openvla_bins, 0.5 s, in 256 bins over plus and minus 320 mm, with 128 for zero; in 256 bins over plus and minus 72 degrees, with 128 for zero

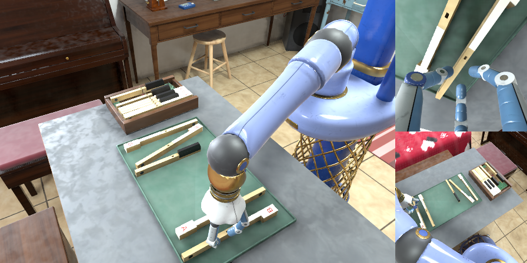R 54 231 681, 0 76 65, 52 56 -64, 29, tips 0 -23 147, 20 11 146, -20 12 147. Base. Camera 675, 0 -76 -65

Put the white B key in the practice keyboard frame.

127 131 130 128 130 129 53 128 128 128 128 128 128 128 128 128 128 128 128
